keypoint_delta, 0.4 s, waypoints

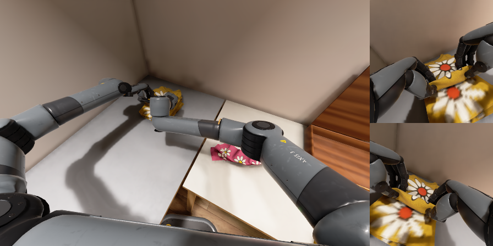R -97 521 534, -19 93 30, 45 -19 87, 9, tips 17 35 123, 25 60 125, 6 61 125, -13 55 121. L -188 517 580, 37 93 3, -43 20 -88, 7, tips 17 -37 122, 25 -59 124, 6 -61 124, -13 -56 121. Base. Camera 1371, 0 78 63, 100 0 0

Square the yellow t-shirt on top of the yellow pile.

R499491498504498509496501493t500503499i500499499m500498499r500500500 L499490497504499507498502495t500496499i500503499m500501500r500500500 B500500500
